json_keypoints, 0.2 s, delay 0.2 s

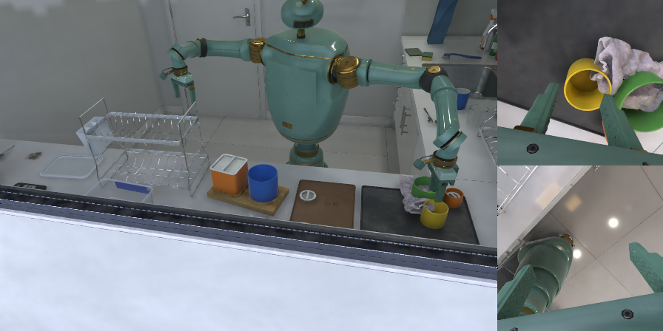R 419 -386 261, 0 0 -100, 0 -100 0, 110. L 237 712 151, 0 1 -100, -76 -65 0, 50. Base. Camera 1330 998 994, -55 -60 -57, -70 71 -7
{"right": {"points": [419.0, -385.7, 381.0, 418.9, -320.7, 261.0, 418.9, -450.7, 261.0]}, "left": {"points": [237.4, 711.7, 271.0, 210.5, 689.5, 151.0, 263.7, 735.1, 151.1]}, "base": [0.0, 0.0, 0.000]}

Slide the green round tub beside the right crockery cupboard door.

{"right": {"points": [418.8, -385.8, 381.0, 418.7, -320.8, 261.0, 418.8, -450.8, 261.1]}, "left": {"points": [226.8, 704.9, 270.1, 210.0, 685.9, 150.1, 242.8, 725.1, 150.2]}}
